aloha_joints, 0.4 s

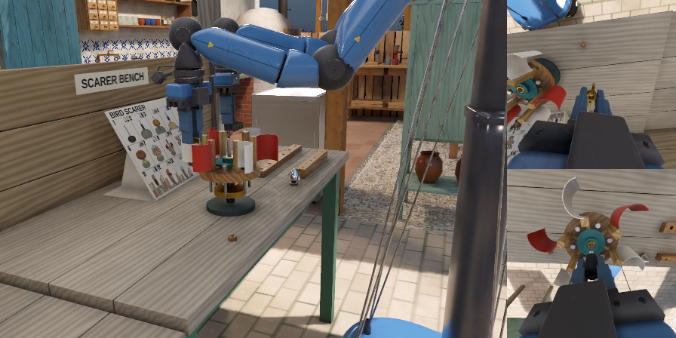R joints -31 37 68 0 -105 30, 562 80 257, 0 0 -100, 3 -100 0, 23. L joints 9 28 81 0 -110 142, 590 299 250, 0 0 -100, 48 88 0, 18. Torso joints 838. Base. Camera 241 1270 464, 20 -94 -27, -98 -20 -2
[0.162, 0.496, 1.421, 0.001, -1.918, 2.478, 0.19, -0.549, 0.649, 1.179, 0.002, -1.828, 0.523, 0.24, 0.838, 0.000, 0.000, 0.000]

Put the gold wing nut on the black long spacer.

[0.162, 0.496, 1.422, 0.001, -1.918, 2.478, 0.08, -0.548, 0.643, 1.156, 0.002, -1.798, 0.522, 0.13, 0.838, 0.000, 0.000, 0.000]
